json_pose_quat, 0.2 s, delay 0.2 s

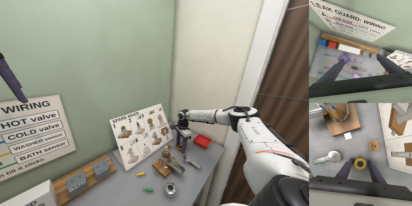R 414 -609 13, 0 0 -100, 89 -46 0, 59. L 567 63 459, 31 -8 -95, 33 -93 18, 128. Base. Camera 136 -66 554, 66 -67 -33, -71 -70 0
{"right": {"position": [0.414, -0.609, 0.013], "rotation": [0.000, 0.855, 0.519, -0.001], "gripper": 0.059}, "left": {"position": [0.567, 0.063, 0.459], "rotation": [0.068, 0.971, 0.179, 0.145], "gripper": 0.128}, "base": [0.000, 0.000, 0.000]}

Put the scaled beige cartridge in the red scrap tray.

{"right": {"position": [0.414, -0.609, 0.026], "rotation": [0.001, 0.855, 0.519, 0.000], "gripper": 0.058}}
